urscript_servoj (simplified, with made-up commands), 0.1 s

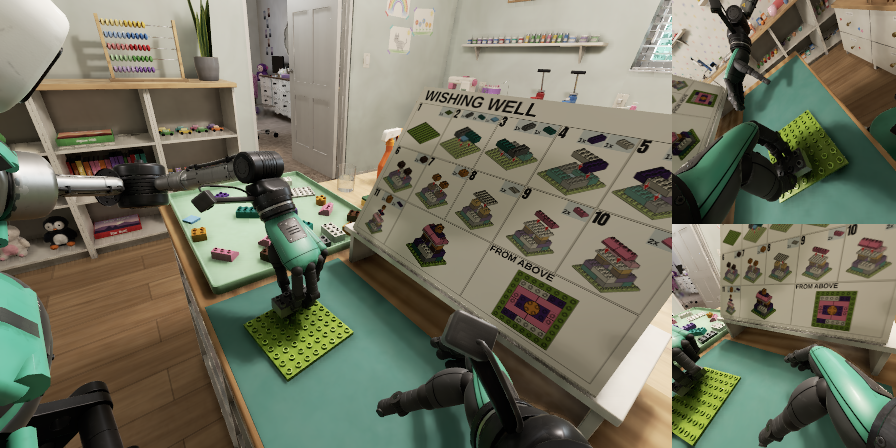R joints 91 108 -84 125 -51 32 -172, 463 -292 64, 0 70 -72, 100 0 0, 96, tips 15 -12 123, 21 106 124, 4 106 125, -13 107 122, -28 104 102. L joints 84 27 -65 109 84 -73 -18, 448 -66 41, 0 0 -100, 4 100 0, 20, tips 15 -27 125, 24 -61 125, 6 -63 126, -10 -43 56, -22 -42 51. Torso joints 106. Camera 222 -382 393, 63 62 -48, 72 -70 4
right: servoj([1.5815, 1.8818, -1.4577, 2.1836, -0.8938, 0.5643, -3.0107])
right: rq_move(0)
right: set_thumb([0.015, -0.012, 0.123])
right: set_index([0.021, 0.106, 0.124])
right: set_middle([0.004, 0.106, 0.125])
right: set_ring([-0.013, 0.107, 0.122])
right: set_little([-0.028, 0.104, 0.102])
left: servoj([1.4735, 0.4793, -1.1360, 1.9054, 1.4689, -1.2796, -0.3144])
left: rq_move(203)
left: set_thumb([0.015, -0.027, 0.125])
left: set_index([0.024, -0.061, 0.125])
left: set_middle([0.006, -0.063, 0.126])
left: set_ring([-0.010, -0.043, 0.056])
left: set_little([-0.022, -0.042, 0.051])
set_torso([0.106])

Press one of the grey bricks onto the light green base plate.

left: servoj([1.4724, 0.4801, -1.1366, 1.9059, 1.4668, -1.2781, -0.3140])
left: rq_move(243)
left: set_thumb([0.018, -0.054, 0.116])
left: set_index([0.022, -0.048, 0.120])
left: set_middle([0.005, -0.049, 0.119])
left: set_ring([-0.011, -0.043, 0.056])
left: set_little([-0.021, -0.042, 0.051])
